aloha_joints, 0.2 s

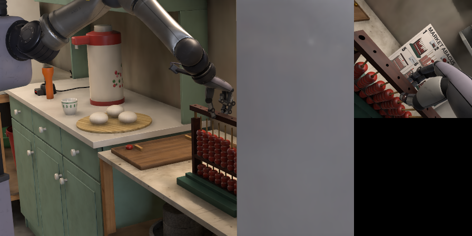R joints 149 48 -77 76 -107 53 78, 237 -669 236, -1 -1 -100, 92 -39 0, 19, tips 13 23 104, 20 54 105, 5 54 105, -8 37 46. Torso joints 829. Base. Camera -1053 -1510 628, 77 59 -25, 60 -80 -3
[2.598, 0.833, -1.350, 1.333, -1.871, 0.919, 1.356, 0.23, 0.013, 0.023, 0.104, 0.020, 0.054, 0.105, 0.005, 0.054, 0.105, -0.008, 0.037, 0.046, 0.829, 0.000, 0.000, 0.000]

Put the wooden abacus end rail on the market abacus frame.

[2.593, 0.846, -1.341, 1.331, -1.866, 0.910, 1.345, 0.05, 0.015, 0.044, 0.097, 0.018, 0.042, 0.102, 0.005, 0.045, 0.101, -0.008, 0.036, 0.046, 0.829, 0.000, 0.000, 0.000]
